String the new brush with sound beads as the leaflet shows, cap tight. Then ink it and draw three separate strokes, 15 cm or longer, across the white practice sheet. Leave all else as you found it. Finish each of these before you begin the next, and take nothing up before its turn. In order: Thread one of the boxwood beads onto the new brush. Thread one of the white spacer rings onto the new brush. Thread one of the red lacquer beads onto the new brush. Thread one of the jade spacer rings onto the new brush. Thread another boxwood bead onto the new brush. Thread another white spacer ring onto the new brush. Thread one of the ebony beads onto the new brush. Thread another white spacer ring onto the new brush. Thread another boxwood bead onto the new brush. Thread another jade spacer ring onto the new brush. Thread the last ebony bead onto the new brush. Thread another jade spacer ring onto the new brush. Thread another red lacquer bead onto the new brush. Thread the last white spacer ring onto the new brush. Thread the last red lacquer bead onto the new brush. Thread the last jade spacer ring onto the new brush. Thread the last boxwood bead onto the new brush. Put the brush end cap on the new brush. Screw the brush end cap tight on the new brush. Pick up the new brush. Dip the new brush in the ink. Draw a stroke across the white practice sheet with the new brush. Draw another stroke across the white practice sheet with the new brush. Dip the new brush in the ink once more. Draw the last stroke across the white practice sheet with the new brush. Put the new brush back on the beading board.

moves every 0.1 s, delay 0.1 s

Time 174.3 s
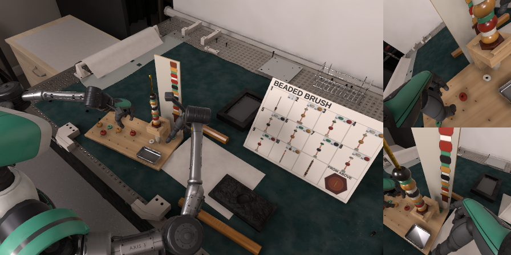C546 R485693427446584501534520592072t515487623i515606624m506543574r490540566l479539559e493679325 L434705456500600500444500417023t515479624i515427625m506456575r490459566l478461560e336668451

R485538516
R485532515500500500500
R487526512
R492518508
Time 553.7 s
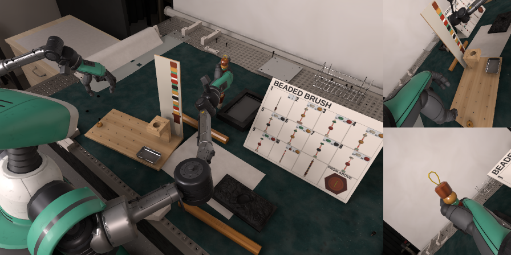C546 R525657486475497597596486524000t552584580i521546576m506540566r490536560l472589609e502656351 L415669460500600500407500464056t515489624i524418625m506418625r490460566l479461559e314652452

hold
hold
hold
Rr500502496
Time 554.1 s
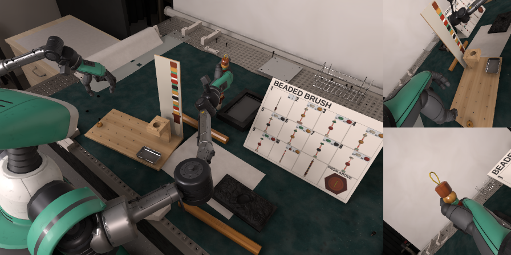C546 R525657486475497597596486524000t552584580i521546576m506540565r490537561l472589609e502656351 L415669460500600500407500464056t515489624i524418625m506418625r490460566l479461559e314652452

hold
hold
Rr500502497
hold
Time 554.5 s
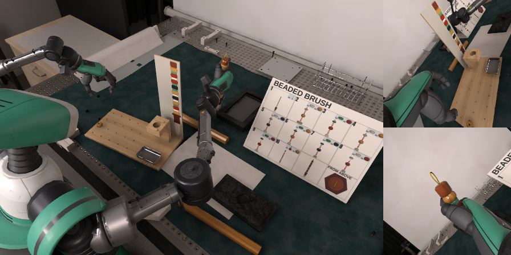C546 R525657486475497597596486524000t552584580i521546575m506539565r490536560l472589609e502656351 L415669460500600500407500464056t515489624i524418625m506418625r490460566l479461559e314652452

hold
Rt498502498r500503498
hold
hold
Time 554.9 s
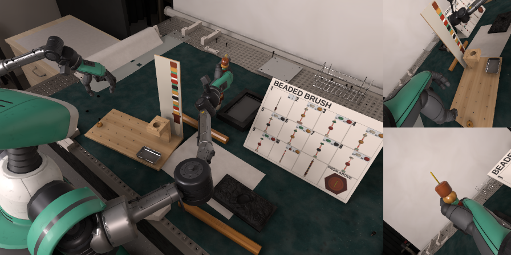C546 R525657486475497597596486524000t552584579i521546575m506539565r490536561l472589609e502656351 L415669460500600500407500464056t515489624i524418625m506418625r490460566l479461559e314652452

hold
Rt498502499
Rr500503496
hold
